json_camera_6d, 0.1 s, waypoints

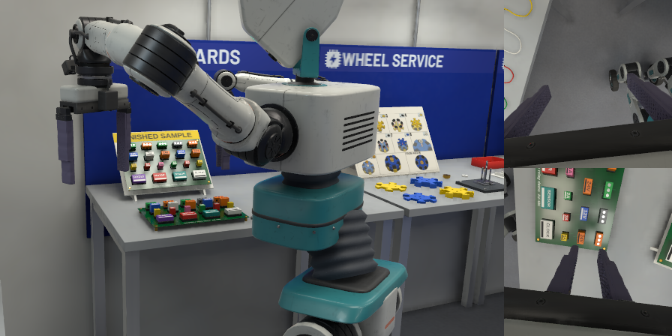R -90 -12 1774, -3 97 22, -42 -22 88, 33. L -301 5 1112, -4 97 22, 54 -17 83, 128. Base. Camera 529, 3 -97 -22
{"right": {"position": [-0.090, -0.012, 1.774], "rotation": [-0.906, 0.066, -0.418, -0.422, -0.216, 0.881], "gripper": 0.033}, "left": {"position": [-0.301, 0.005, 1.112], "rotation": [-0.841, -0.148, 0.520, 0.539, -0.167, 0.825], "gripper": 0.128}, "base": [0.000, 0.000, 0.000]}

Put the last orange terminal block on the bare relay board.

{"right": {"position": [-0.090, -0.014, 1.772], "rotation": [-0.905, 0.070, -0.419, -0.424, -0.214, 0.880], "gripper": 0.033}, "left": {"position": [-0.302, 0.005, 1.112], "rotation": [-0.841, -0.148, 0.520, 0.539, -0.167, 0.825], "gripper": 0.128}, "base": [0.000, 0.000, 0.000]}
